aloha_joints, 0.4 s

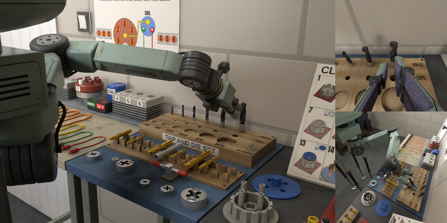R joints -52 107 85 121 126 71 -81, 823 -74 122, 81 1 -59, 1 -100 0, 12. Torso joints 618. Base. Camera -40 -521 416, 75 59 -30, 62 -78 1
[-0.905, 1.865, 1.482, 2.113, 2.206, 1.242, -1.419, 0.10, 0.618, 0.000, 0.000, 0.000]

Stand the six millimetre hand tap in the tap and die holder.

[-0.940, 1.897, 1.383, 2.032, 1.754, 1.341, -1.194, 0.08, 0.618, 0.000, 0.000, 0.000]
